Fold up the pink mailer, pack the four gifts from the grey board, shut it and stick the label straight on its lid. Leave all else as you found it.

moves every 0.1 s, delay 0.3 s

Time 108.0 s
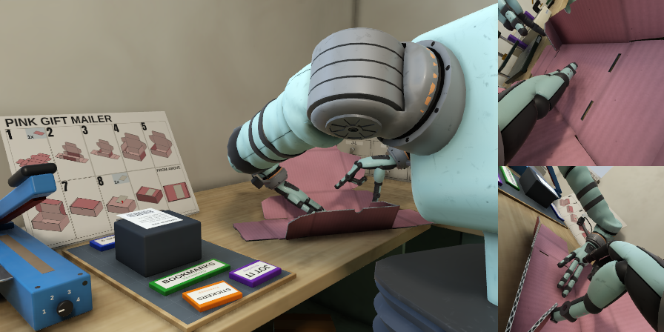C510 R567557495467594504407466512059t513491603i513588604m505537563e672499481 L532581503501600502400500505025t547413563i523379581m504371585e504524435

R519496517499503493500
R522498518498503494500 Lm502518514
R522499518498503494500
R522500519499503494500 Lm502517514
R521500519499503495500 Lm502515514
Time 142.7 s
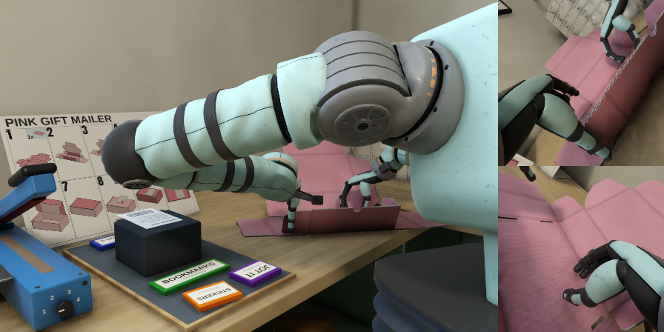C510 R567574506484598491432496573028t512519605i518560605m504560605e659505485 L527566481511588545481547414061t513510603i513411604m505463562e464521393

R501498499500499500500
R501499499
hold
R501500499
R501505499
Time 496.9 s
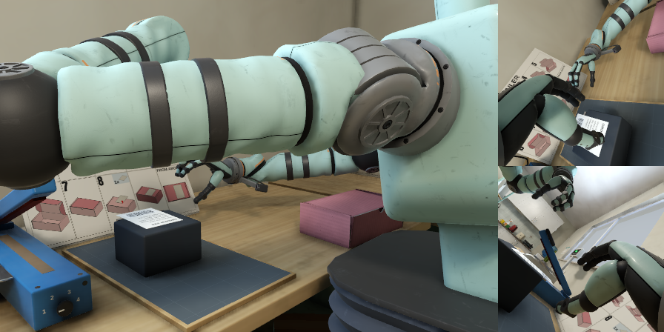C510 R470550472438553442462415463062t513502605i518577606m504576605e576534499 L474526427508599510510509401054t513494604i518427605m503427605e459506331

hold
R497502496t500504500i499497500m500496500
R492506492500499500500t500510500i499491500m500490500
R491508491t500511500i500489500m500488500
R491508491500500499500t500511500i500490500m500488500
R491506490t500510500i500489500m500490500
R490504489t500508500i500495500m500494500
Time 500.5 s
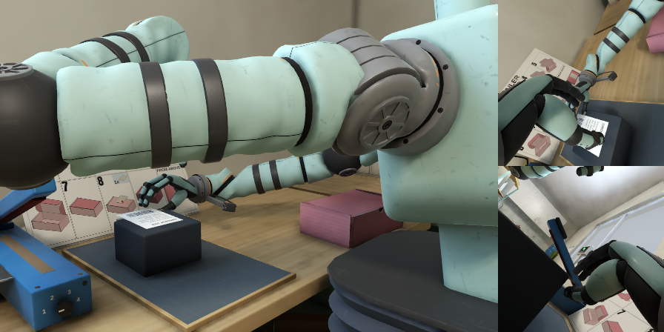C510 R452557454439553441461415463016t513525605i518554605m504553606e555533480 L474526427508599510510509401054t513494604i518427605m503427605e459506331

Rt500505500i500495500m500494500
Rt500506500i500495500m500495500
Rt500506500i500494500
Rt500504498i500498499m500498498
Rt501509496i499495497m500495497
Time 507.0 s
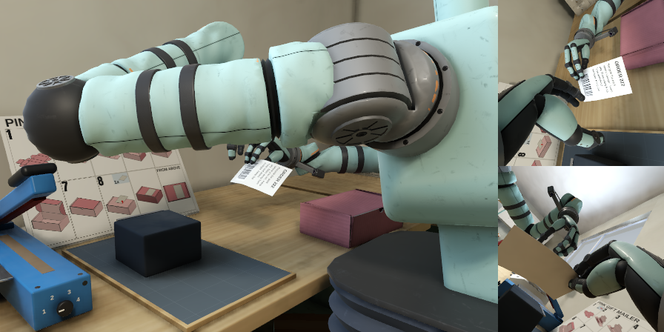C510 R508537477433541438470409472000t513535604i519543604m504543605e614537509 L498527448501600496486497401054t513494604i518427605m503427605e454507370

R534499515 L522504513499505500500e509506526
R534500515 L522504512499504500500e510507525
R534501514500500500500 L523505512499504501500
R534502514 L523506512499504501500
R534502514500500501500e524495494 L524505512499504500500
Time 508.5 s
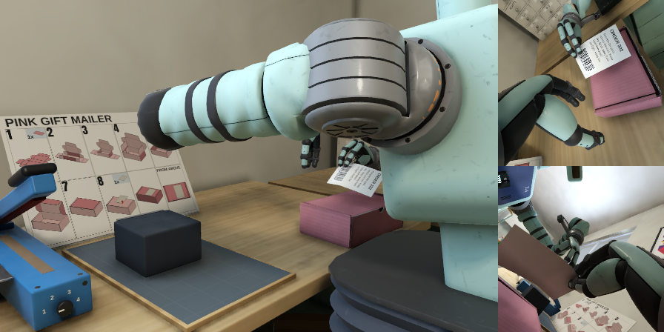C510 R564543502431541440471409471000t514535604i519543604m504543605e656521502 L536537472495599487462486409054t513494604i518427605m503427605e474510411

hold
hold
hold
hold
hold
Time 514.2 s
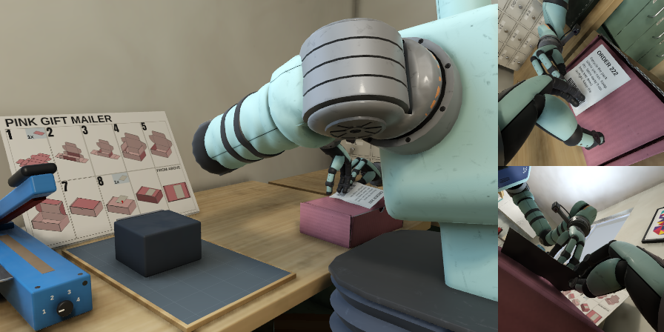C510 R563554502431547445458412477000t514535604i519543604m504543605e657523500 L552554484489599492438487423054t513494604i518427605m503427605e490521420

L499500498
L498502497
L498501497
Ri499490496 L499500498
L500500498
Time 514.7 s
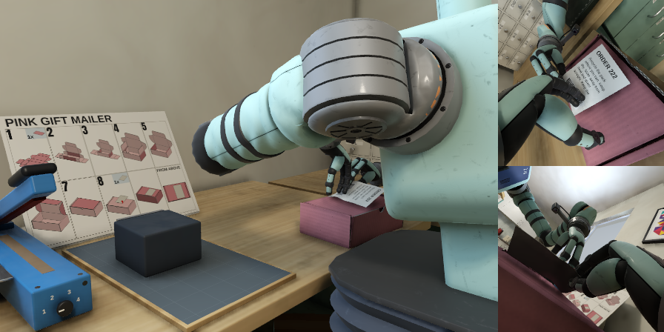C510 R563554502431547445458412477000t514535604i518544605m504542605e657523500 L552554484489599492438487423054t513494604i518427605m503427605e490522420

L500500498
L500500499
L500500499
L500500499
L500500499
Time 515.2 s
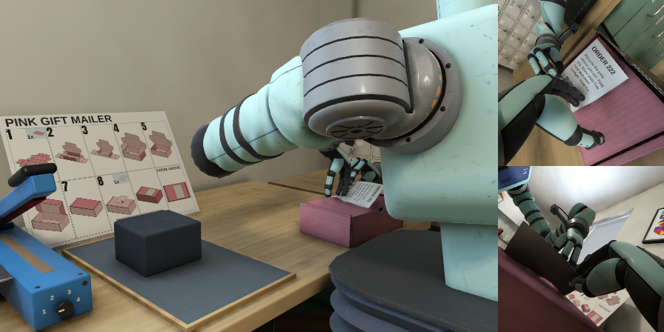C510 R563554502431547445458412477000t515535604i518543605m504542605e657523500 L551555484489599492438487423054t513494604i518427605m503427605e490522420

hold
hold
Rt501515494 L500500498
hold
hold
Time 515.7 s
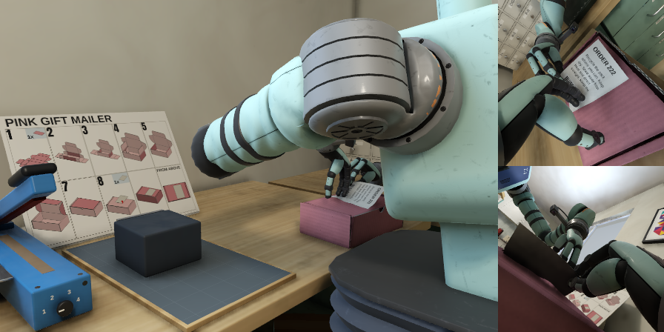C510 R563554502431547445459412477000t514535604i518543605m504542605e657523500 L552556484489599492438487423054t513494604i518427605m503427605e490522420

hold
L499499499
hold
L500500499
hold
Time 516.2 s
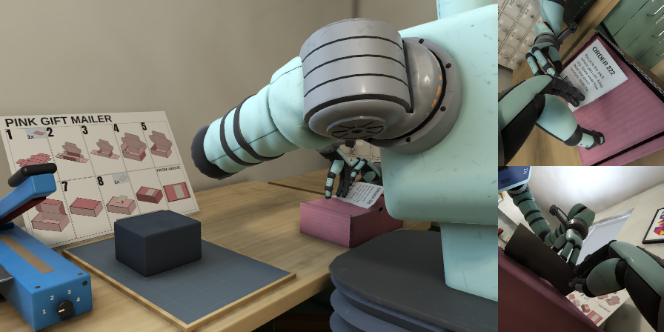C510 R563554502431547445459412477000t514535604i518543605m504542605e657523500 L551556484489599492438487423054t513494604i518427605m503427605e490523419

hold
hold
L500496498
L500493497
L501492497
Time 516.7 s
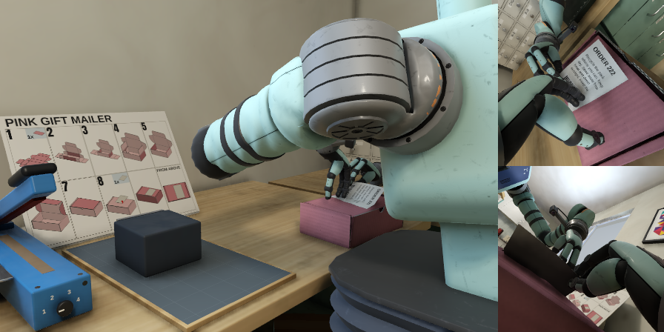C510 R563554502431547445459412477000t514535604i518543605m504542605e657523500 L551556484489599492438487423054t513494604i518427605m503427605e490523419

L502493497
L507495492
L512496486
L514498482
Rt500515494m500494497 L514499481
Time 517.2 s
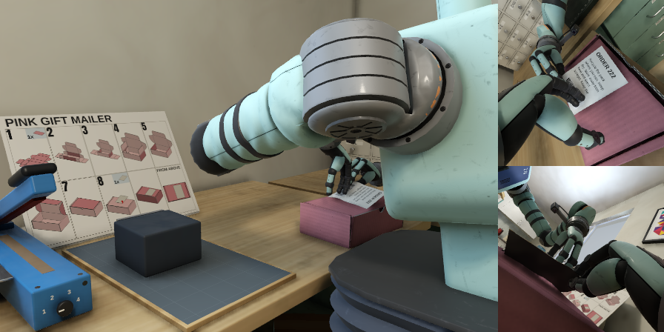C510 R563554502431547445458412477000t514535604i518543605m504542605e657523500 L553554482489599492438487423054t513494604i518427605m503427605e490521420

L514499481
L513499482
L508499489
L503498496
hold
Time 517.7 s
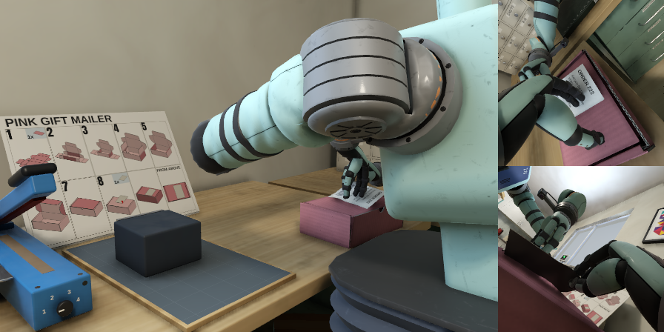C510 R563554502431547445458412477000t513535604i518543605m503542605e657523500 L561554473489599492438487422054t513494604i518427605m503427605e490521420

hold
hold
R499498498500498500500
R498499497
R498499498501498500500
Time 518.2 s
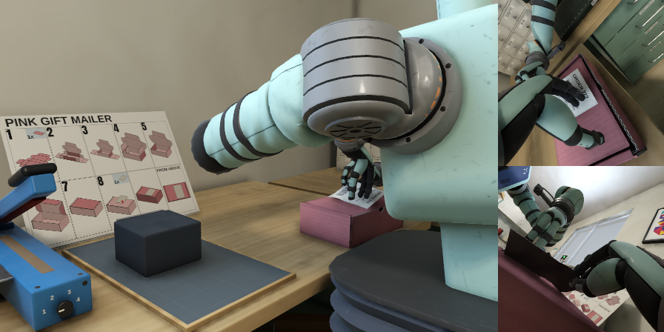C510 R563554502431547445458412477000t513535604i518543605m503542605e657523500 L561554472489599492438487423054t513494604i518427605m503427605e490521420

R499498498501497500500
R499497497
R498497497500498500500
R498498498500498500500
R499498498
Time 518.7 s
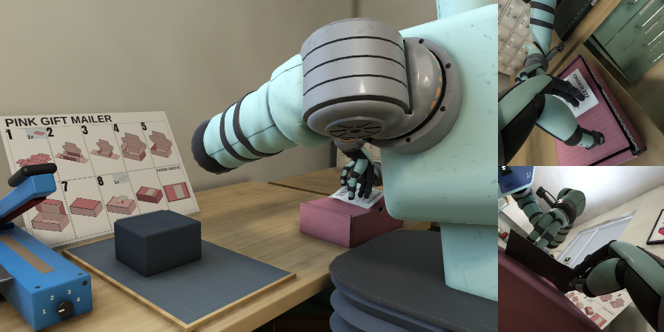C510 R563554501434547442460412475000t513535604i518543605m503542605e655524501 L561554472489599492438487423054t513494604i518427605m503427605e490521420

hold
hold
hold
hold
L498502496
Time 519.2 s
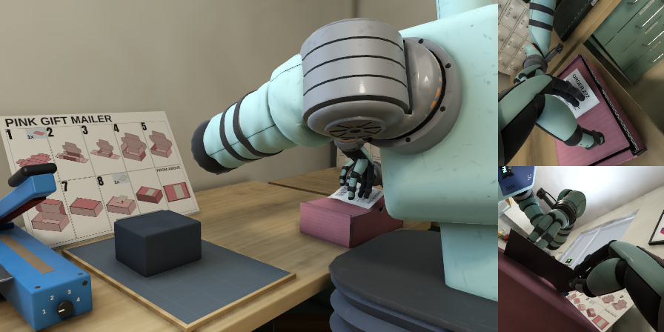C510 R562554501435547441460412474000t513535604i518543605m503542605e655524502 L561554472489599492438487423054t513494604i518427605m503427605e490521420

L496505494
L497505495
L499504497
hold
Rt499515494
hold
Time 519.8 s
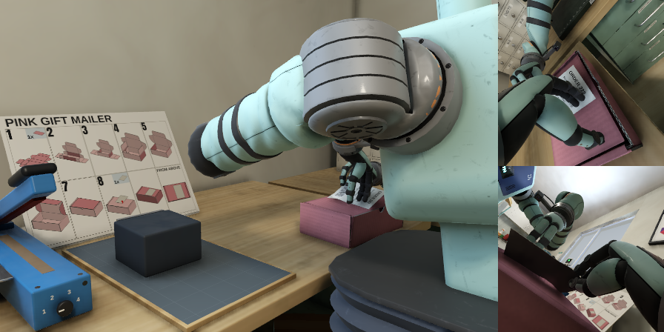C510 R562554501435547441460412474000t513535604i518543605m503542605e655524502 L560556471489599492438487423054t513494604i518427605m503427605e489523419

hold
hold
L500500499
hold
L500500498
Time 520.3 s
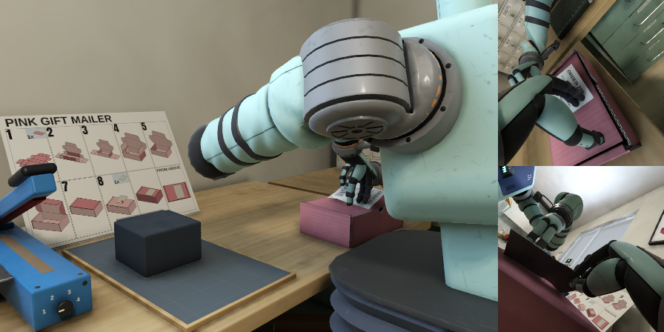C510 R562554501435547441460412475000t513535604i518543605m503542605e655524502 L560556471489599492438487423054t513494604i518427605m503427605e489523419

L500501498
hold
L500500499
L500500499
L500500499
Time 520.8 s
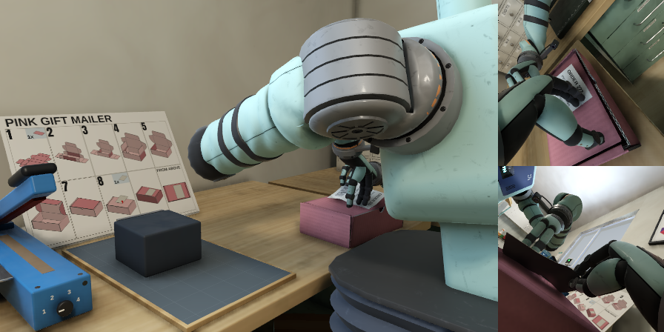C510 R562554501435547441460412475000t513535604i518543605m503542605e655524502 L560557471489599492438487423054t513494604i518427605m503427605e489523418

L500501499
hold
hold
hold
hold
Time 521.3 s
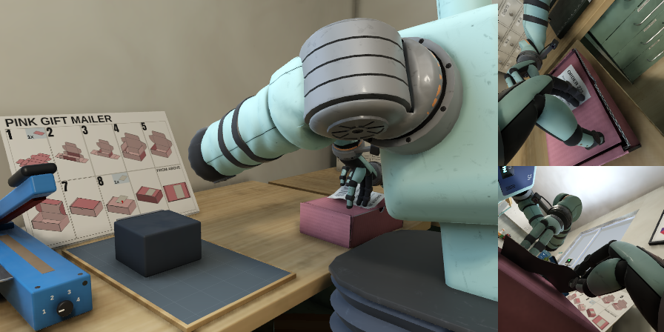C510 R562554501435547441460412474000t513535604i518543605m503542605e655524502 L560558471489599492438487423054t513494604i518427605m503427605e489524418

L499501498
hold
hold
L500500499
hold
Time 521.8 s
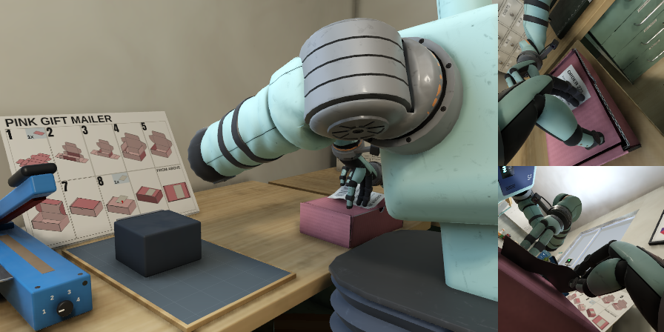C510 R562554501435547441460412474000t513535604i518543605m503542605e655524502 L560558471489599492438487423055t513494604i518427605m503427605e489524418

hold
Lm501499500
hold
hold
Rt500508497i499495498m501497498
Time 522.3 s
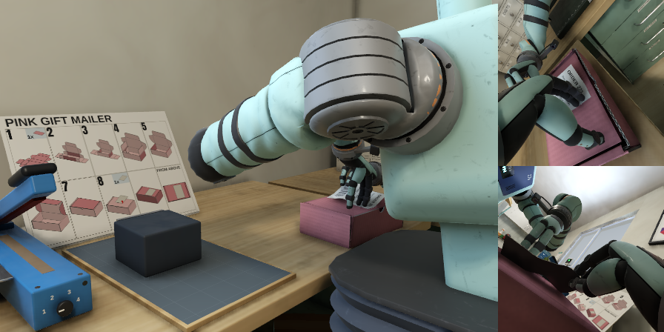C510 R562554501435547441460412474000t513535604i518543605m503542605e655524502 L560558471489599492438487423054t513494604i518427605m503427605e489524418

Rt501500500i500499500m500499500
Rt500499500i500501500m500501500
Rt500498500i500502500m500502500 Li501500500m499500501
Rt500498500i500502500m500503500
Rt500497500i500503500m500503500
Rt500492500i500507500m500508500
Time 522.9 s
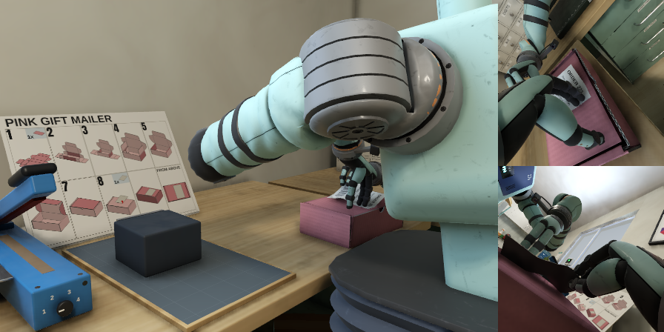C510 R562554501435547441460412474000t513533604i518544605m503543605e655524502 L560558471489599492438487423055t513494604i518427605m504427605e489524418

Rt500491500 Li499500500
Rt500491500
hold
hold
hold
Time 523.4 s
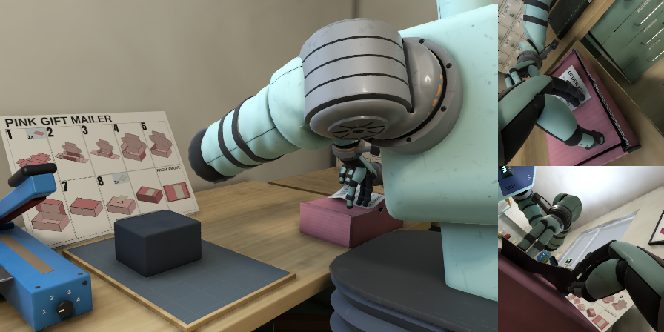C510 R562554501435547441460412474012t513526604i518551605m503551605e655524502 L561558471489599492438487423054t513494604i518427605m503427605e489524418

R500499499i499501500
R501499500t500501500
R503499502 Lm500499500
R504499504t499502500
R505498505t499502500
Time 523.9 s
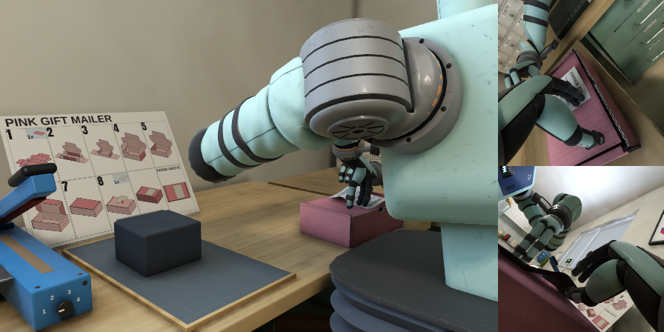C510 R562554501435547441460412475018t513522604i518552605m503552605e654524502 L561558471489599492438487423054t513494604i517427605m503427605e489524418

R507498507
R508497508t498502500
R509495508t498502500 Li501500500
R510493508t498502500 L499501498m500501500
R509492507
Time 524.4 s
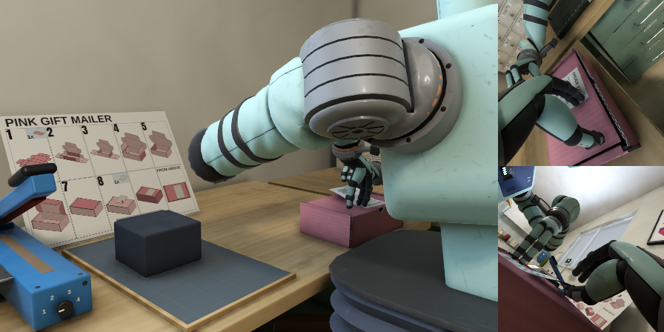C510 R565554504435547441460412475016t513524604i517553605m503552605e655523502 L560558471489599492438487423055t513494604i517427605m503426605e489524418

R506493504
hold
Li500501500
Lm500502500
Rt501500500
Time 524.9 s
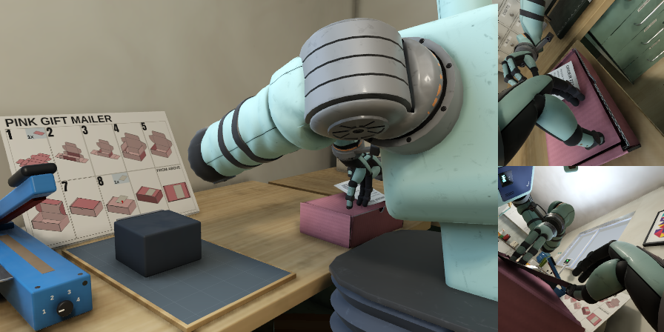C510 R570552509434547441460412474014t512526605i517553605m503552605e656520502 L560558471489599492438487423055t513494604i518427605m504426605e489524418

L500498499
L500495499
L499492498
L499490498m500499500
R500498498500499500500t500499500 L499491497502500499500
R499498496500498500500 L498496495505500497500
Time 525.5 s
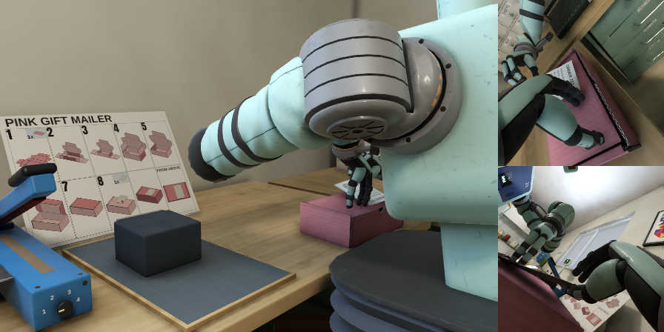C510 R569552509435547441460412475014t513526605i517553605m503552605e656521502 L560557471489599492438487423054t513494604i518427605m504428605e488523418

R497498495500498500500 L497499494506500495500
R496498494500497500500 L497498494507500494500
R496498494501497500500 L497498494507500495500
R496499494501497500500t501500500 L497499494507500495500
R496500494500496500500 L497500494507501494500
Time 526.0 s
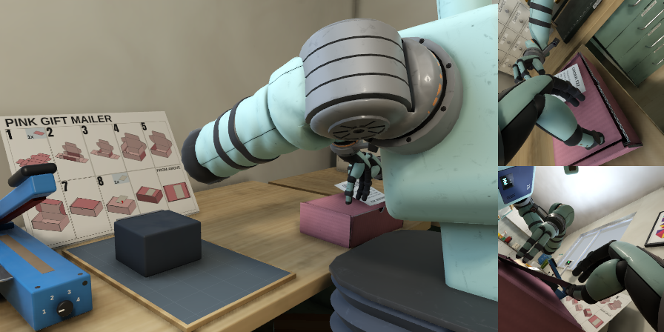C510 R569552507436547439461412474015t512525605i517553605m503552605e655521502 L559555469494600499438496422054t513494604i518428605m504427605e485527414

R495500493500496499500 L497499494507501494500
R495500493500497499500 L497499494507500495500
R496500494500497500500 L497499494507500495500
R496501494500497500500 L498499496505500496500
R496501494501497500500 L499499498
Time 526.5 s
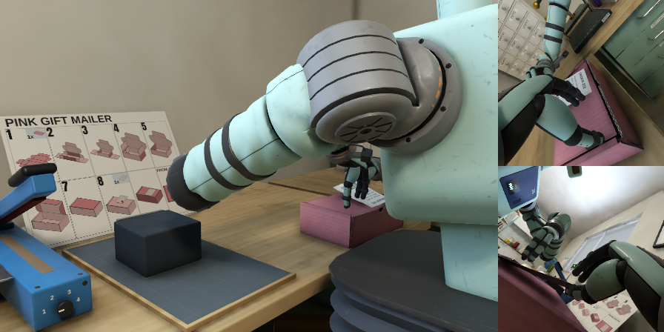C510 R566552504441547435462412471015t513525605i517553605m503552605e652523504 L558555467505599513438513423054t513494604i518428605m504427605e481535405

R498501496
Rt499500499
R500498499500500500500 L500499498
hold
hold
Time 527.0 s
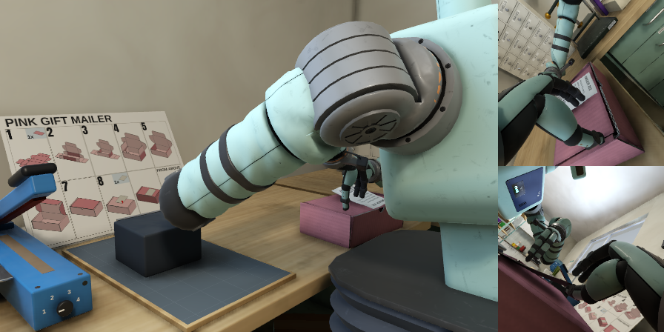C510 R565554502444548432464412468015t513525605i517553605m503552605e650525504 L557555467509598519438520424054t513494604i518428605m504427605e481538401

hold
Rt500500501 Lt504498501i500497500
Lt526484499i501487498m500491501
Lt544463489i503467489m500475499
Lt543444473i504460481m500457490
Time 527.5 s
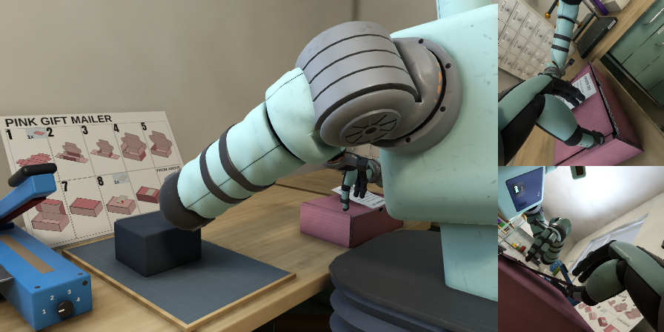C510 R565554502444548432464412469015t512525604i517553605m503552605e650524504 L557555466509598518438520424054t513494604i518428605m504427605e480538401

Lt518436462i504466479m500455482
Lt495449466m500468481
Li501492492m500486488
Lt488488493m500495495
Rt501501500 Lt493495498m500498498
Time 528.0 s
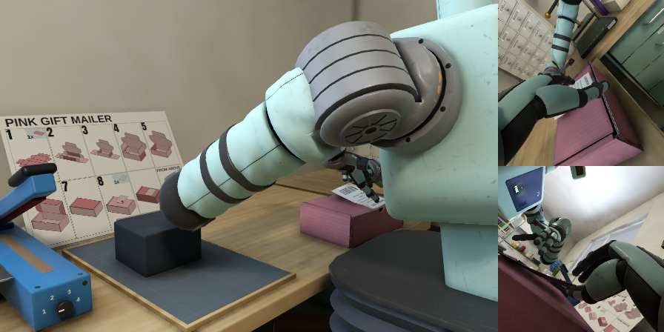C510 R565554502444548432464412469015t512525605i517553605m503552605e650524504 L557555466509598518438520424039t564434576i522385587m503380595e480538401

L501499499500499503500t495498500i500499499
R499498499500501500500 L502499500500498510500
R500498499500502500500 L503498500499498515500t498499499m500501500
R501499499500502500500 L503499500499497516500m500501500
R501499499500502500500t500499500 L503499501500497516500
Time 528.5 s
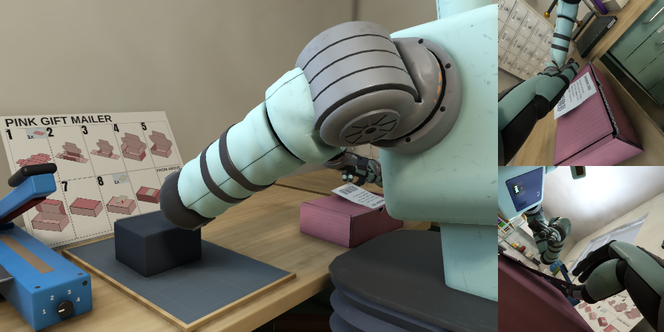C510 R564553502444548432463412469014t513526605i517553605m503552605e650525504 L557555467505598518439518423025t547414564i523380582m503373588e482536404

R500498499 L503498501499497515500m500496495
L502501500499498512500
L502507500
L502510500e505510498
L501509499
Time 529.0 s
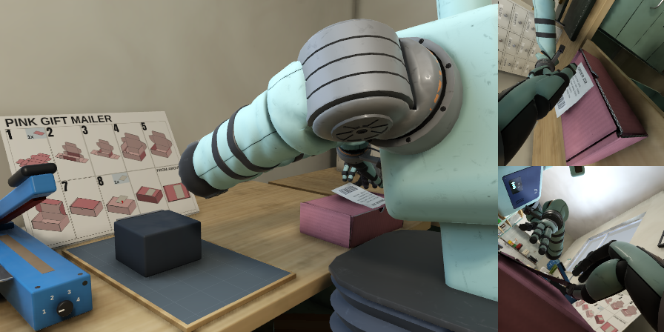C510 R565553503442547434463412470014t513525605i517553605m503552605e651524504 L558555468476596516440498420023t546413563i523379581m503375591e488527416

Rt499500500 L500506498m500501500
Lm500498497
hold
Lm500496495
hold
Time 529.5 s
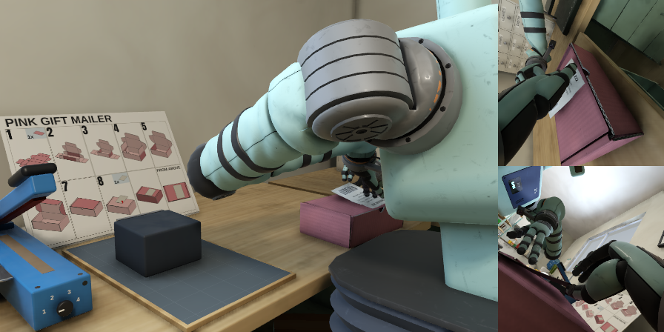C510 R564553503442547434463412470015t513525605i517553605m503552605e651524504 L558560468473595516441496420023t546413563i523379581m503375590e489530415

hold
R501499499 L500497500501500505500
R502500500500502500500t501500500 L500497502502500508500
R502500501 L500498502501500506500
R501499500500502500500
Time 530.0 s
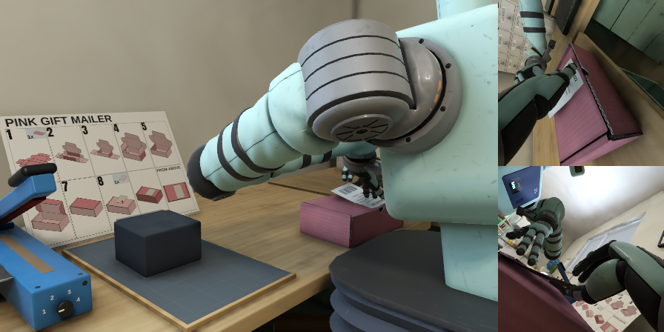C510 R565554503442547434463412470015t512525605i517553605m503552605e651524504 L558560468470594516441495420023t546413563i523379581m503374589e489529416

L499500499
L499501499
Rt500501499
R501498499
hold
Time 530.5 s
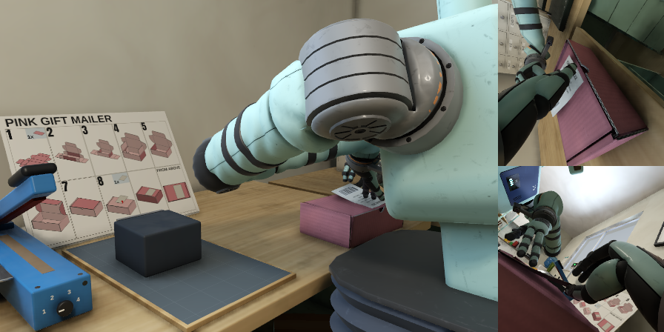C510 R565554503440547436462412471015t513525605i517553605m503552605e652524503 L558560469465592517441493420024t546413563i523379581m503374589e491528417

hold
hold
Rt499500501
Rt499499501 L500499498
L500501498
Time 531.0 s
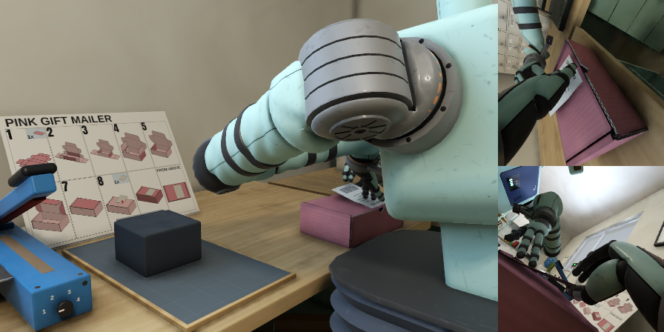C510 R565554504440547436462412471014t513526604i517553605m503552605e652524503 L558560469465592517441493420024t546413563i523379581m503374589e491528417

L500502499m500501500
L500502499m500497496
L500503499
L499503499
L499503499
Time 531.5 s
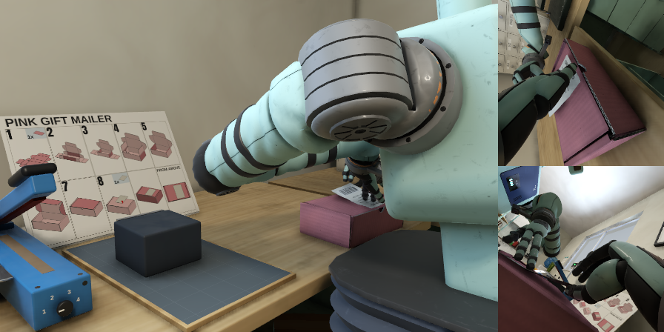C510 R565554504440547436462412471015t512525605i517553605m503552605e652524503 L558562469465592517441493420023t546413563i523379581m503375591e491529417

L500503499500500500500m501497496
Rt500501500 L500502499m501497496
L500502499m502497496
Rt501501500 L500502499m502498495
L500502499
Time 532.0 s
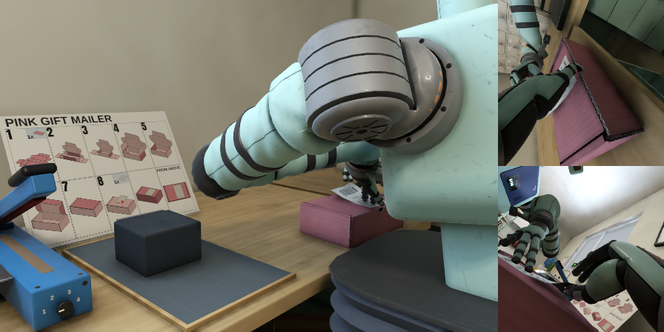C510 R565554503440547436462412471015t512525605i517553605m503552605e652524503 L558563469466592518441494420025t546413563i522379580m502373588e490530416

L500502499m503499496
L500502499i501502502m502498497
L499502499m501500500
Rt500500499 L499502500i503503503m499499501
L500502500m499501502
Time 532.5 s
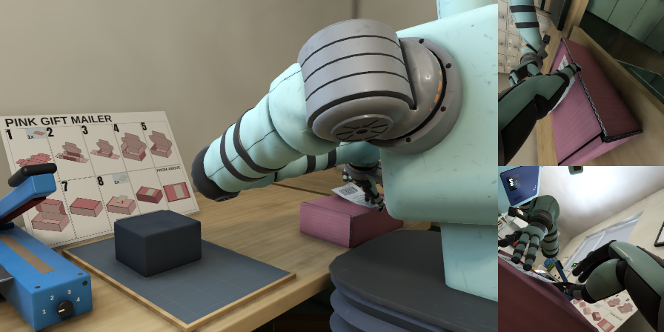C510 R565554503440547436462412471014t513526605i517553605m503552605e652524503 L558564469467592518441494420026t546413563i521378579m505370582e490531416

Lm499502503
L499503499i504503504
hold
Lm500502503
Rt500499501 Li505505506
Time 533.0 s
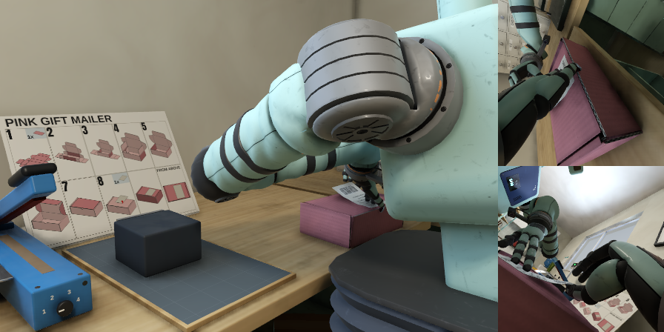C510 R565554503440547436462412471014t513526604i517553605m503552605e652524503 L558564469467592519441495420027t546413563i521377578m504369583e490531415

Li505506507m500502504
Li505507507m500504505
Lm500504505
Li505507507m500503503
L499503499m500503503
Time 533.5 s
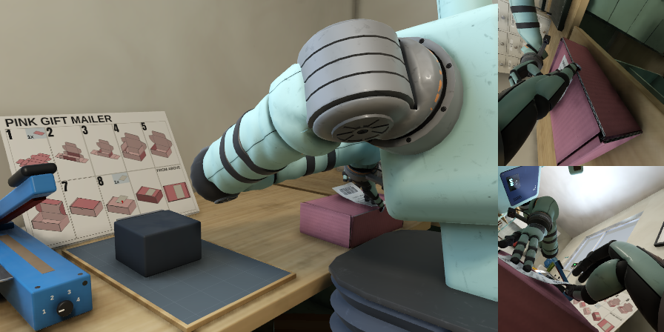C510 R565554503440547436462412471015t513525605i517553605m503552605e652524503 L558564469467592519441496420026t546413563i521378579m504370584e490531415

R499499500 L499504499m500503503
R499499501 Lm500504504
R499498501 Li505507507m500504505
R499498501t499501500
R500498502 Li506507508
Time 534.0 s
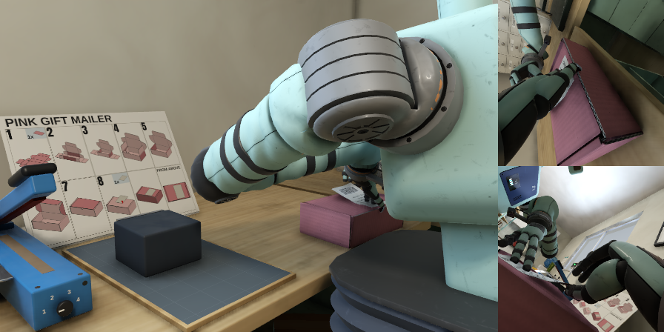C510 R565554504440547436462412471015t513525605i517553605m503552605e652524503 L558564469467593520441496420026t546413563i522378580m504371585e490532415

R500498502 Li506507508
R500498501
R500499501 Li506508508
R500499502 Li506508508
R499498501
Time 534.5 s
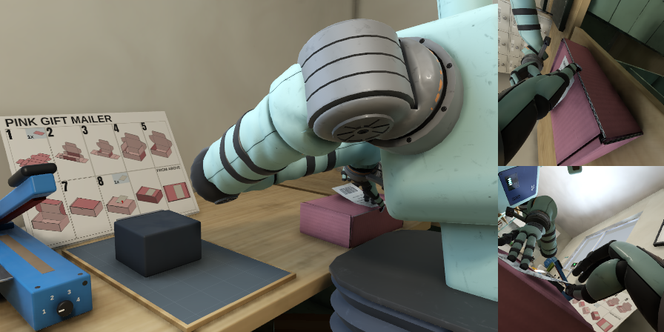C510 R565554505440547436462412471014t512526605i517553605m503552605e651524504 L558564469468593520441496420026t546413563i522378580m504371586e490532415

hold
hold
R500499502 Lm500504503
R500499505
R499499507 Li507508508m500503503
R498498509 Lm500504504
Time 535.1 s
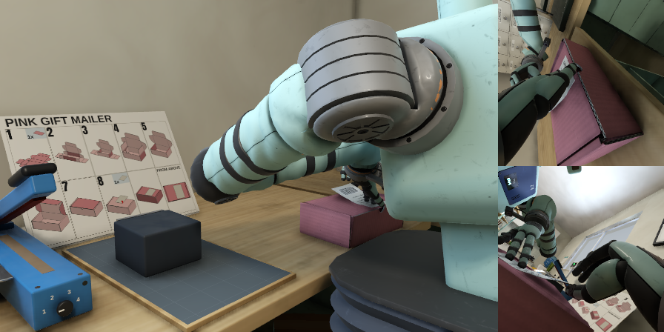C510 R565554506440547436462412471014t512526605i517553605m503552605e650525504 L558564469468593520441497420025t546413563i522379581m504371586e490532415

R499497510 Lm500503503
R499495511 Lm500504504
R499493513 Lm500503503
R499492513
R498488513
